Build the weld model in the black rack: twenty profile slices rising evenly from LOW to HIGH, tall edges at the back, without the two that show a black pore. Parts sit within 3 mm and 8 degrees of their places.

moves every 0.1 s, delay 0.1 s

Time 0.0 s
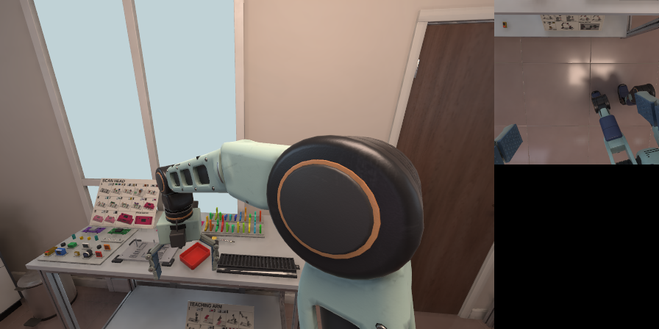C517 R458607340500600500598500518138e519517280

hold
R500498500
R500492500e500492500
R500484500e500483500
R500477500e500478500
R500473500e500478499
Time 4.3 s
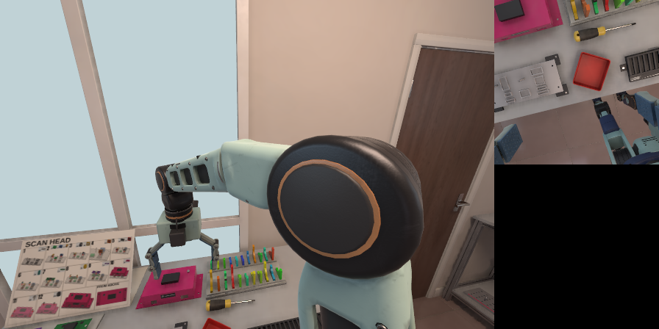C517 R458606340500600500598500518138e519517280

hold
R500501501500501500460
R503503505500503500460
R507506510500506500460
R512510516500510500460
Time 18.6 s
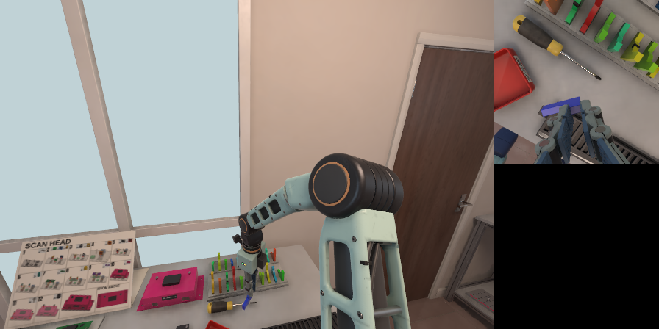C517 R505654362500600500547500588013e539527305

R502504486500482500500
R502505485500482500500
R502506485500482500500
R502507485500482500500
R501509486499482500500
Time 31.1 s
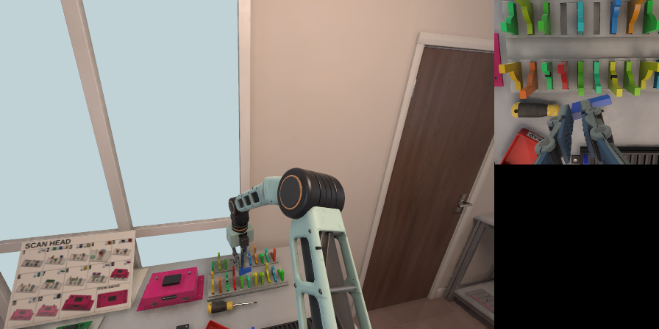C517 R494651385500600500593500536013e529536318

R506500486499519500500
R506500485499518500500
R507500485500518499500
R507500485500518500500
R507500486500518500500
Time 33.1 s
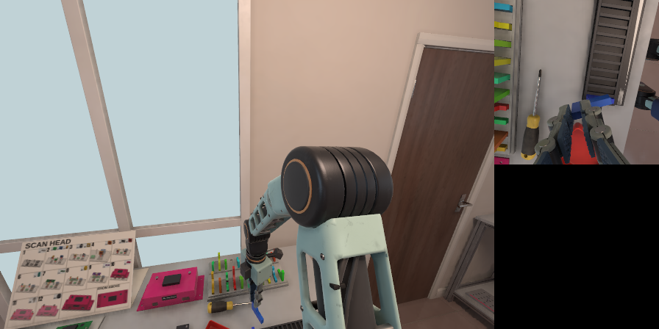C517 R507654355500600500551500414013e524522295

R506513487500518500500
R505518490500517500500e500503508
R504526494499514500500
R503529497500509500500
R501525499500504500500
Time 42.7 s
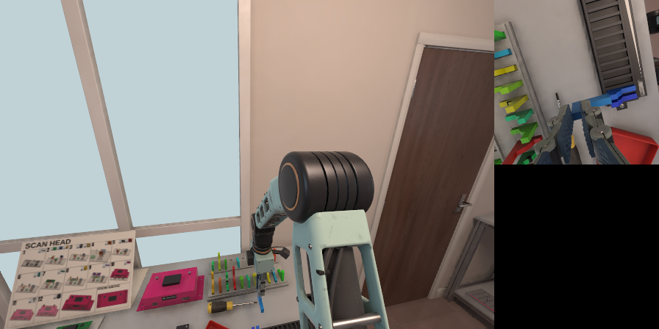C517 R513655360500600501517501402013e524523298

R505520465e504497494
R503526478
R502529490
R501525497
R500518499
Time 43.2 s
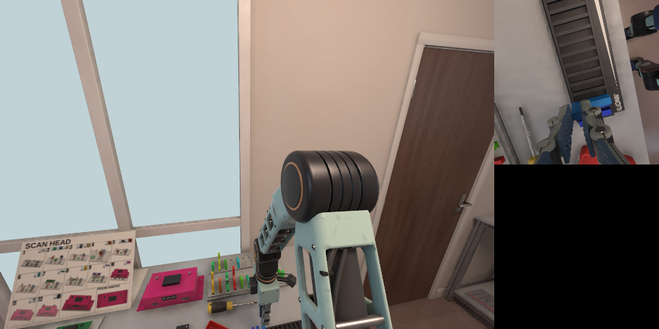C517 R514668349500600500517500402013e525524300

R500510499
R500505499
R500503499
R500502500
hold
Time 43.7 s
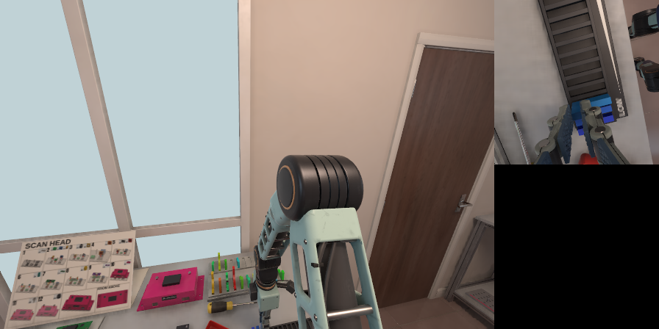C517 R514672349500600500517500402013e524526305

hold
hold
R500500500500501500500
R500501499
R500502499
R500502500
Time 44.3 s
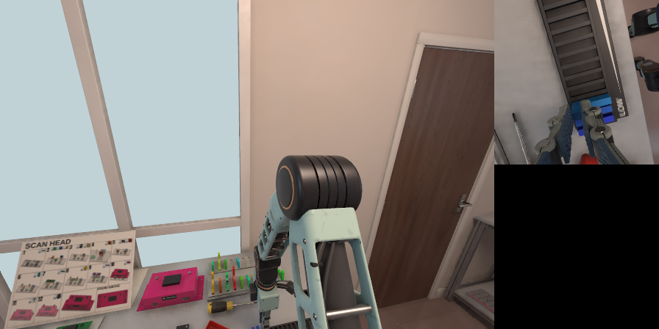C517 R514673349500600500517500401013e524527305

R500502500
R500502500
R500502500
R500502500
R500503500
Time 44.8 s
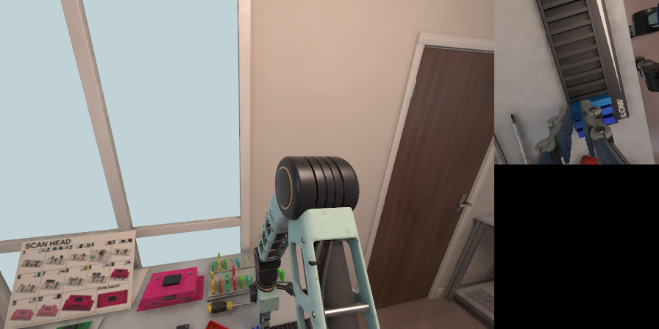C517 R514674349500600500517500401013e524527306

R500503500
R500502500
R500502500
R500502500
R500502500
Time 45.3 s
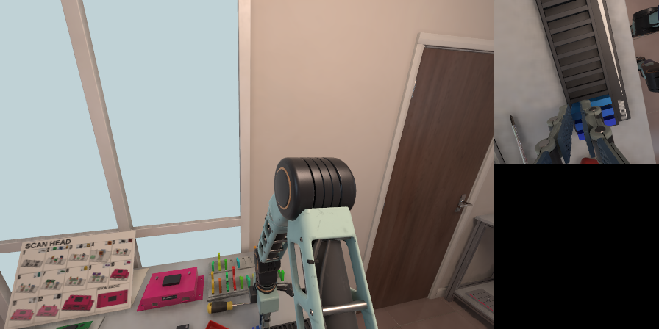C517 R514675349500600500517500401013e524528307

hold
R500500500
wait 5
R500500500500500500514
hold
hold
hold
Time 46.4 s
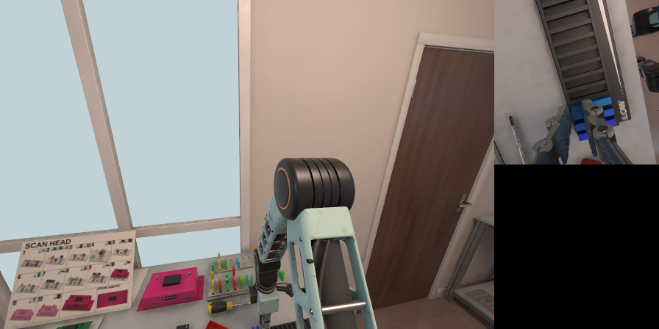C517 R514675349500600500517500401028e524528307

hold
hold
R500495499
R500489500
R500481502
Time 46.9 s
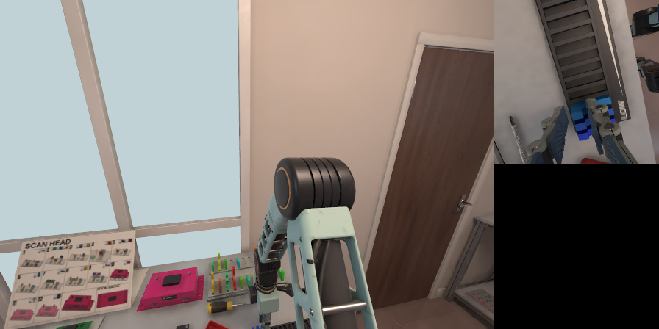C517 R514674349500600500517500401027e524528306

R501476506
R505475516
R509479527
R511487538
R513494544
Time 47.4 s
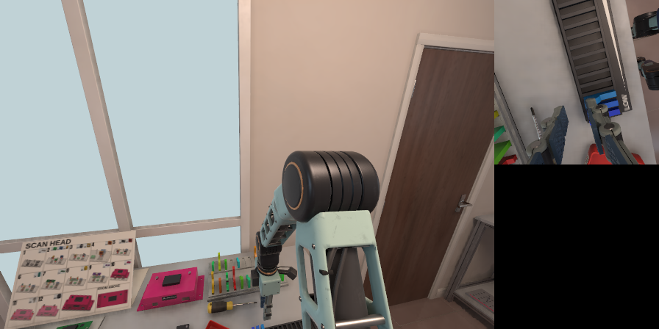C517 R516663356500600500517500401027e526524301

R513499544
R513500542
R513501542
R514501544
R515501545
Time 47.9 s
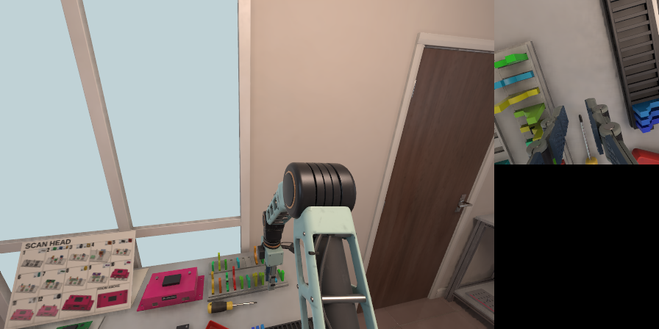C517 R523661380500600499517499401027e528533314

R514502544501499500500
R513505542e509526526
R512511539
R509519529
R505524517
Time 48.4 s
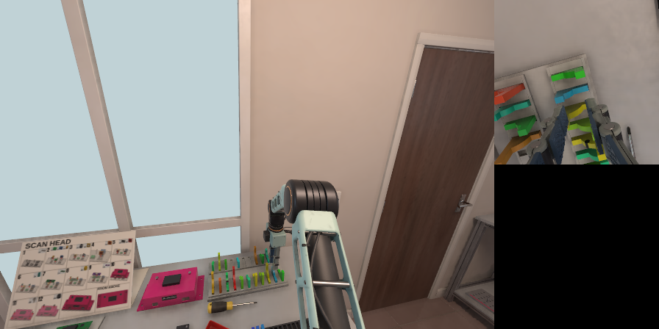C517 R532665405500600499518499402027e533550331

R502522508
R500516503
R499510500
R499506499
R499503499
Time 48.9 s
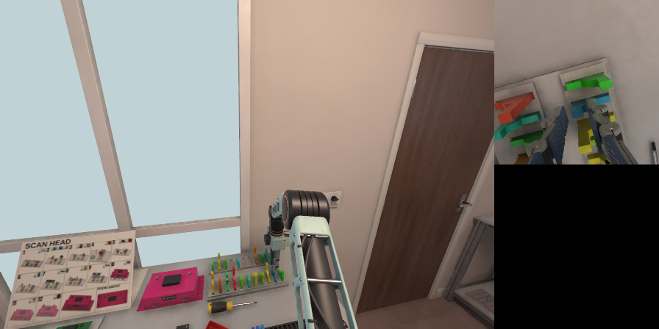C517 R533674408500600500517500402027e533555335

R500502499
R500501500
hold
hold
hold
R500500500500500500482
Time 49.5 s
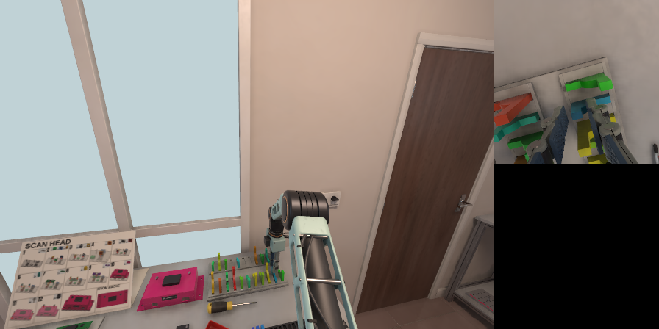C517 R532675408500600500517500402027e533555335

hold
hold
hold
hold
R500500500500500500495
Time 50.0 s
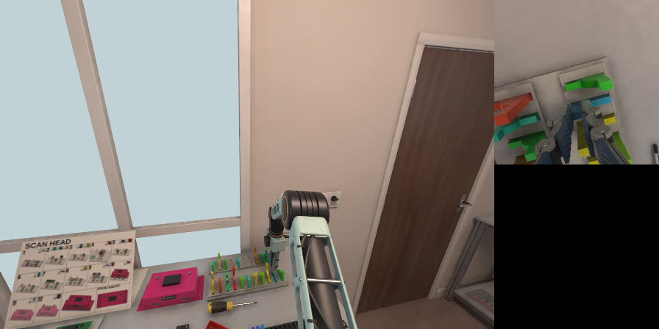C517 R532675408500600500517500402013e533555335

hold
hold
R500495500
R500488499
R500479498
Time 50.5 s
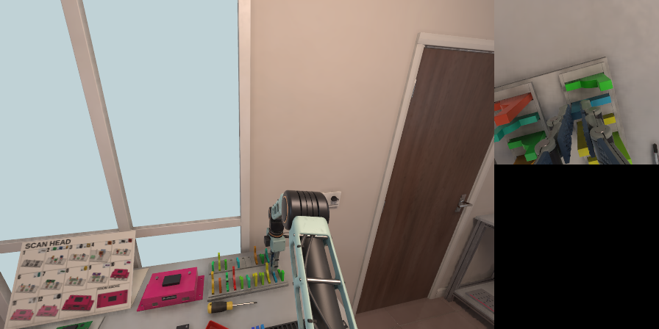C517 R532673408500600500517500402013e533553334

R499473496
R496471486
R492473475
R490481466
R489490460
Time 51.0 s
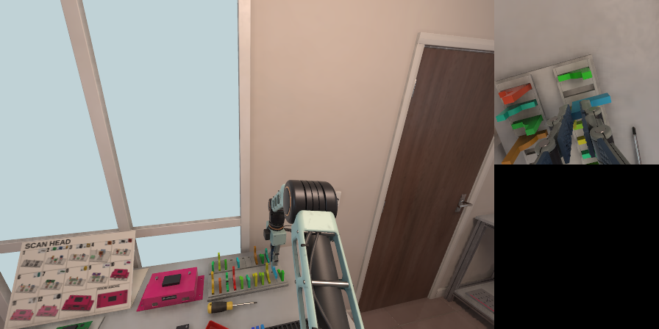C517 R531660402500600501517501402013e532544326

R490496457
R490497455e498478473
R489499454
R489501454
R489501454
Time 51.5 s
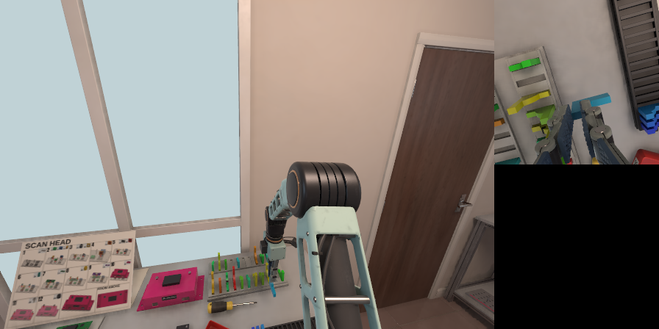C517 R524658376500600501517501402013e528528307

R490501455
R490505455
R491510459
R494519471
R497525486499501500500
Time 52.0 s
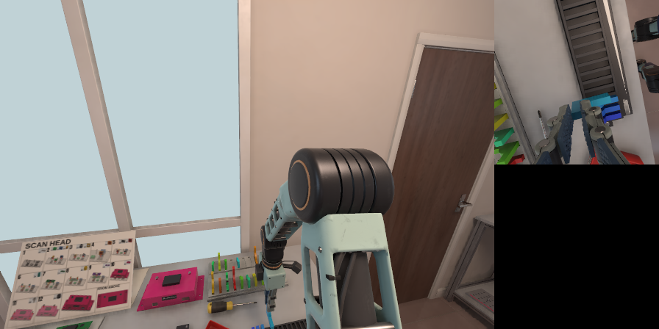C517 R519661352500600501517501402013e526522297

R499524496
R500518500
R501511499
R501505500
R500502500
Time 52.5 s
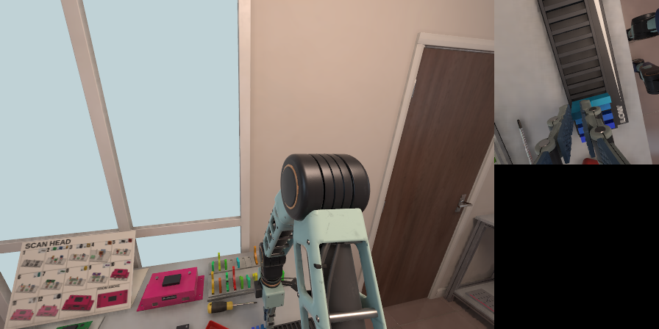C517 R518671350500600500517500401013e525526304

R500501500
R500501500
hold
hold
hold
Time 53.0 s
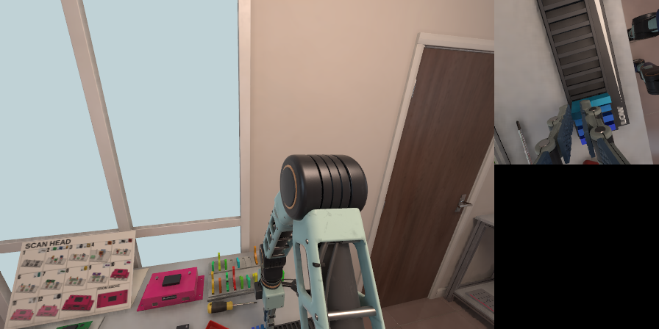C517 R518671350500600500517500401013e525526304

hold
R500502500
R500503501
R500503501
R500502500
hold
R500502500
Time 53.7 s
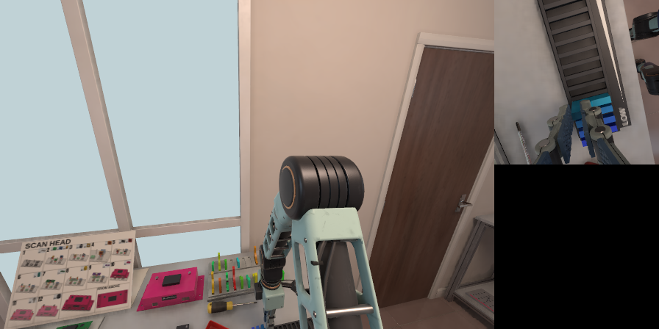C517 R518673350500600500517500401013e525527306

R500503500
R500503500
R500502499
R500502500
R500502500
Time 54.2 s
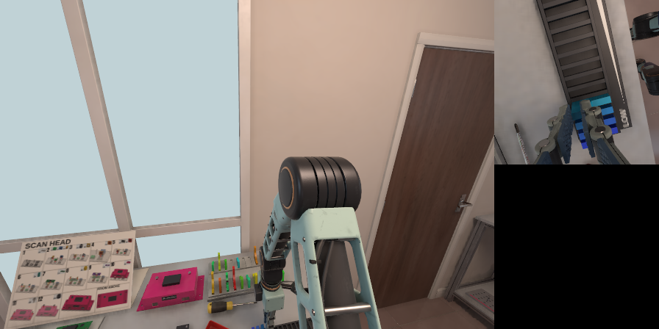C517 R518674350500600500517500401013e525527307

R500502500
R500502500
hold
R500500500
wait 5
R500500500500500500515
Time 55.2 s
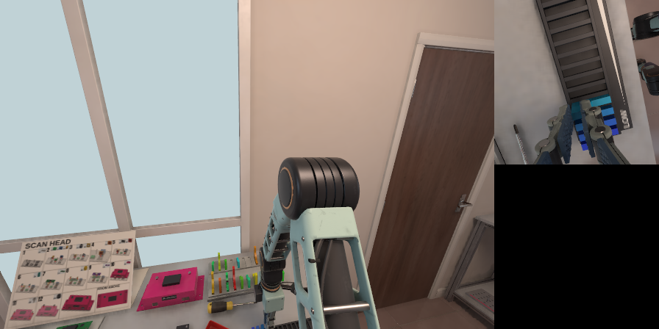C517 R518675350500600500517500401013e525528307

R500500500500500500514
hold
hold
hold
hold
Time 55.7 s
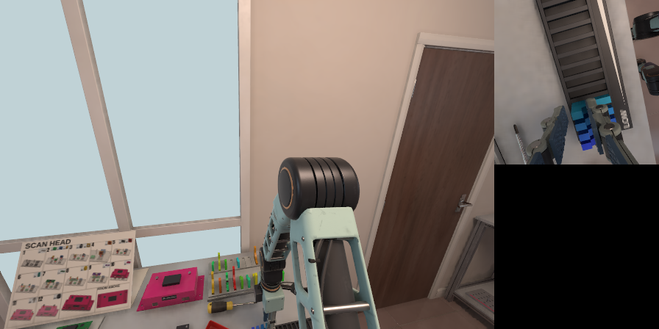C517 R518675350500600500517500401027e525528307

R500496500
R500490500
R500483502
R498478506
R492479518
